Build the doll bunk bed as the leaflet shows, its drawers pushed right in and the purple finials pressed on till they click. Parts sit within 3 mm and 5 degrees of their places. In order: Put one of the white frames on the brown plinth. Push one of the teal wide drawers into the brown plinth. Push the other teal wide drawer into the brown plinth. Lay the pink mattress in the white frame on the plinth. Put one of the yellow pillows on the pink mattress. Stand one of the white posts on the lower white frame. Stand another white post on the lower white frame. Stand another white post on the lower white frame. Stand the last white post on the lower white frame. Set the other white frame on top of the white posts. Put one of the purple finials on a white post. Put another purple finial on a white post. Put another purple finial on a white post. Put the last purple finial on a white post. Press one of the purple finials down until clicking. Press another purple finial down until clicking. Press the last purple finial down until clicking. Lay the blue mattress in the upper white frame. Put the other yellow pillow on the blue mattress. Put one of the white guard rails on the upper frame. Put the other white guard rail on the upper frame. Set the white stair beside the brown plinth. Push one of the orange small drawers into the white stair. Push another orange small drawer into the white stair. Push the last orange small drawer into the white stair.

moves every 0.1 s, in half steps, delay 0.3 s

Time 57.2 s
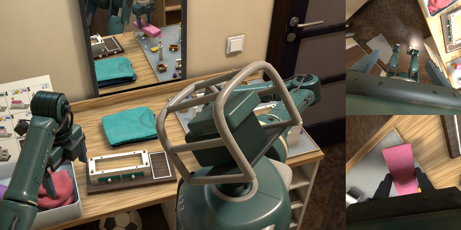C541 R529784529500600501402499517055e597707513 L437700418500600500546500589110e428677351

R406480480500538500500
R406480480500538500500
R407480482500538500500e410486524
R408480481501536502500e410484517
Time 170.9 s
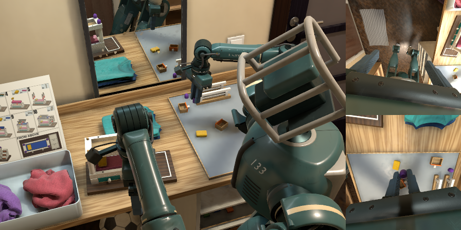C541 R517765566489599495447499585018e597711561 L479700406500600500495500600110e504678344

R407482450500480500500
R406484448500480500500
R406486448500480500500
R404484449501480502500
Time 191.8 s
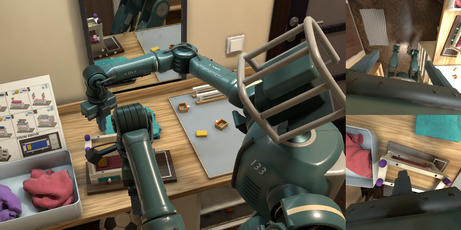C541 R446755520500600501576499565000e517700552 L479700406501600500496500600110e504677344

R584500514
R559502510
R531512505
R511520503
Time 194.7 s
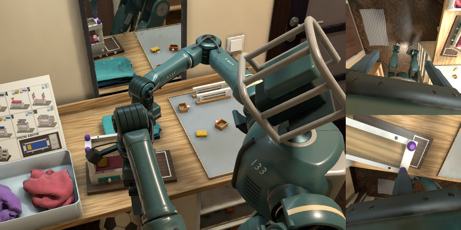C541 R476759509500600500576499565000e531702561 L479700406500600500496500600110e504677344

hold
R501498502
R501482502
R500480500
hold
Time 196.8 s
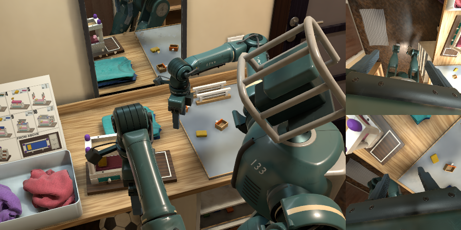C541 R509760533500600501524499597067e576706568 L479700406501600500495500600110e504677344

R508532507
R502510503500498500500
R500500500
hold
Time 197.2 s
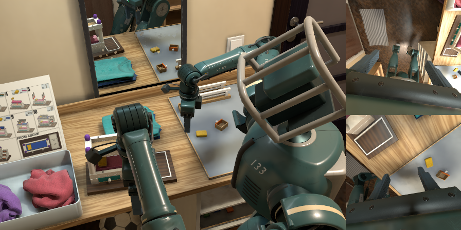C541 R514769537500600501512499599067e584707566 L479700406500600500495500600110e504677344

B500500499
B501501490
B502502475
B503502458
B505503445
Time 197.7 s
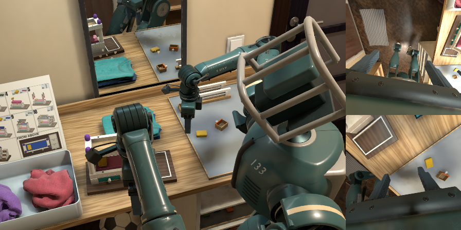C541 R515769537500600501512499599067e585707566 L479700406500600500496500600110e503677344

B506503436
B506504434
B505504437
B504503447
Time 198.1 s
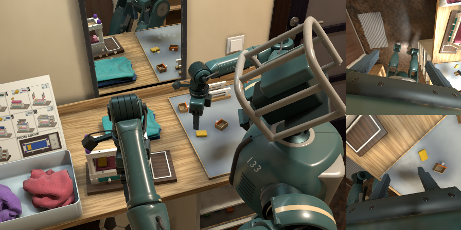C541 R527769544500600501525499597067e603707562 L474700419500600500509500600110e489677356

B504502460
B502501477
hold
hold
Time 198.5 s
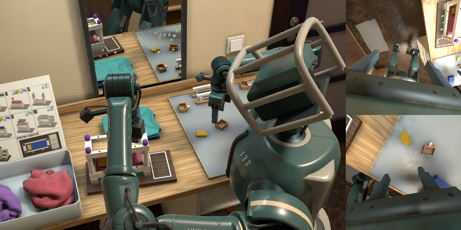C541 R544769550501600501540499592067e619707557 L471700434501600500525500597110e477677367

hold
hold
hold
hold
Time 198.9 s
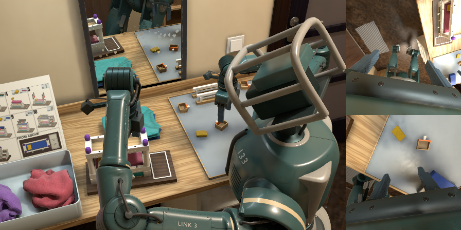C541 R548769551501600501544499590067e623707555 L471700438500600500529500596110e474677371

R519506505500490500500
R539512512500480500500
R558518517500474500500
R570520522500468500500
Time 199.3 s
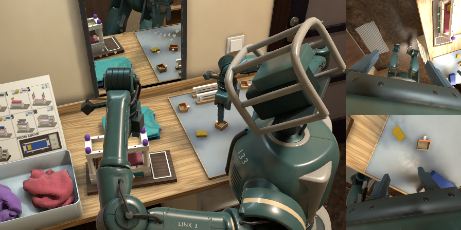C541 R548769551501600501543499590067e623707555 L471700439500600500529500596110e474677371

R576522524500464500500e564498438
R576524524500464500500e555500439
R577524525500464500500
R577524525500462500500
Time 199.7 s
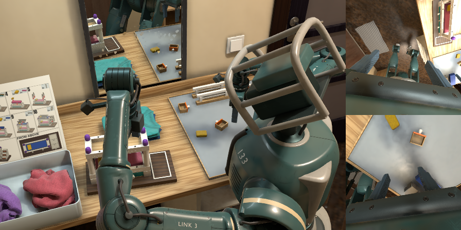C541 R563774555500600501520499598067e637706543 L471700439501600500529500596110e474677371

R575524526502462499500
R575524526502464499500e528494452
R569530525500466500500
R559538519500470500500e510484478
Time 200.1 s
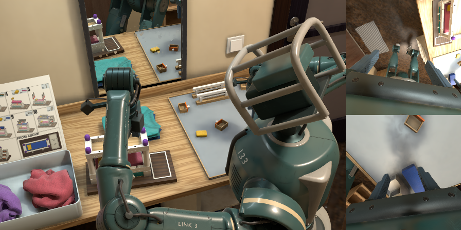C541 R580779561500600501492499600067e646704531 L471700439500600500529500596110e474677371

R536540511499480498500e498470504
R514536504502490499500e488472519
R502522499
R500508500500500500500
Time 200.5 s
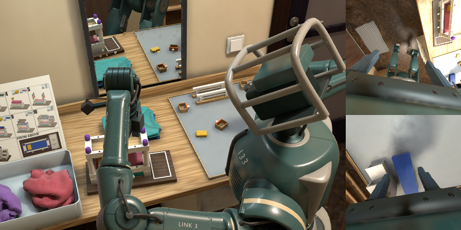C541 R592787565500600501472499596067e649701526 L471700439500600500529500596110e474677371

R500500500
hold
hold
hold
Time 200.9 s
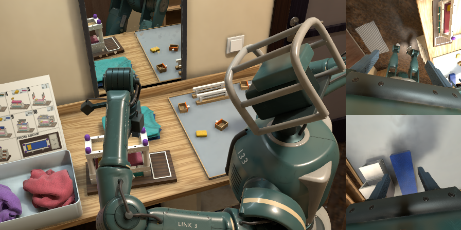C541 R593790565500600501470499595067e648699528 L471700439500600500529500596110e474677371

hold
R498500501
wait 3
R500516500
R502532499
R500536500
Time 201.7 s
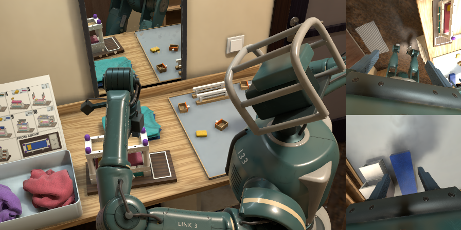C541 R592790565500600501470499595067e648699528 L471700439500600500529500596110e474677371

R500532500
R500528500
R500524500
R500514500
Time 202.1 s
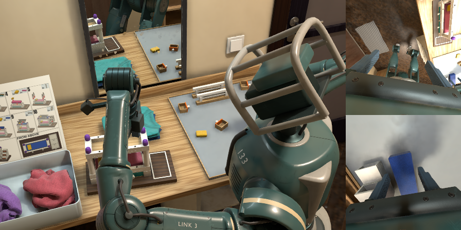C541 R592796565500600501470499595067e646701531 L471700439500600500529500596110e474677371

hold
hold
R500500500500500500477
R500500500
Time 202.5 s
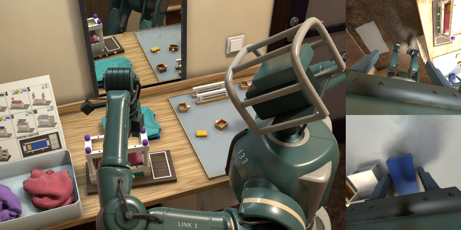C541 R593800565500600501470499595067e645701532 L471700439500600500529500596110e474677371

hold
hold
R500496500e502502496
R500478500e506496490
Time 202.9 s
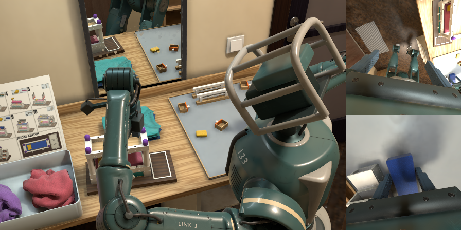C541 R593800565500600501470499595056e645701532 L471700439500600500529500596110e474677371

R499460498e509490483
R499454498e509484483
R500458500e509486483
R503474501
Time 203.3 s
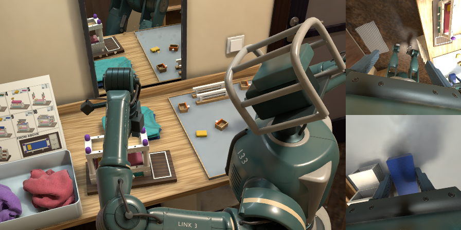C541 R592797565500600501470499595055e646700530 L471700439500600500529500596110e474677371

hold
R500500500
hold
hold
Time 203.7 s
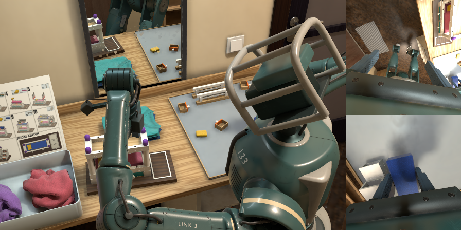C541 R593789565500600501470499595055e648698528 L471700439501600500529500596110e474677371

hold
R476490491
R450480480
R427470473500502500500e477506536
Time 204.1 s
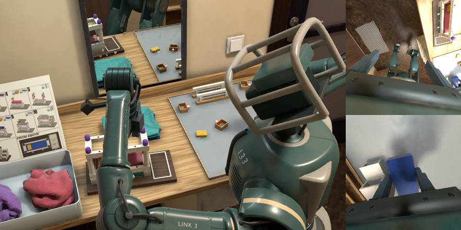C541 R593790565500600501470499595055e648698528 L471700439500600500529500596110e474677371

R412466467e470510547
R405464467500502500500e461514557
R402464466e447518565
R401464464500502500500e440516569
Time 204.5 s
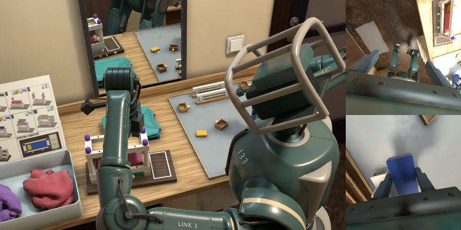C541 R578784560500600501471499596055e643699535 L471700439500600500529500596110e474677371

R404464465e429516569
R402464466500502500500e420514569
R402464466e409516566
R402464466500504500500
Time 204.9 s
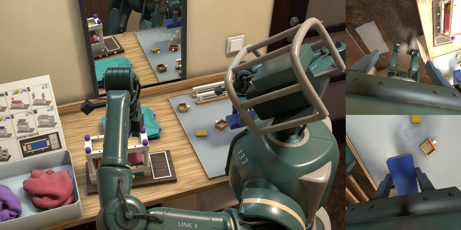C541 R557776552500600502473498596055e630703549 L471700439500600500529500596110e474677371

R404464465
R404464465498502501500
R402464466498502501500
R402464466
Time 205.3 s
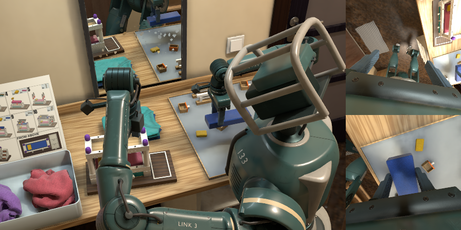C541 R536768545501600502475499597055e609705562 L471700439500600500529500596110e474677371

R402464466500502500500
R402464466501502502500
R402464466501502502500e391484495
R404464465
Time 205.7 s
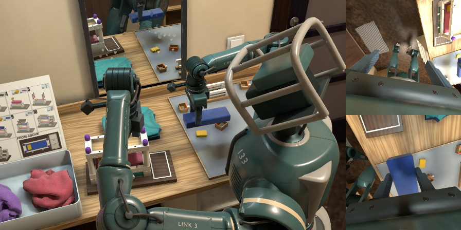C541 R515760537501600501476499597055e584704568 L471700439500600500529500596110e474677371

R404464465500502500500
R405464467500504500500
R403464468
R403464468501502502500
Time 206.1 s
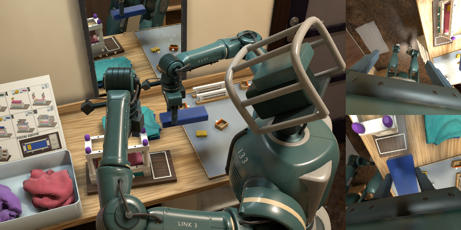C541 R494752530501600501478499597055e560701565 L471700439500600500529500596110e474677371

R402464466
R404462465501502502500e415476445
R404464465e420472437
R403470468501502502500
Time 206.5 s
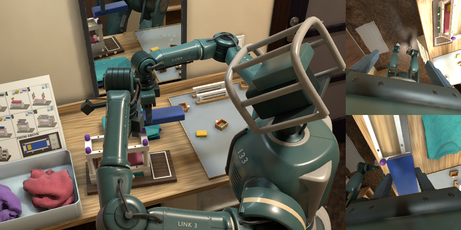C541 R473744522501600501480499598055e539698556 L471700439500600500529500596110e474677371

R406482469
R414506471501502502500
R426530476501502502500
R449552483501502502500
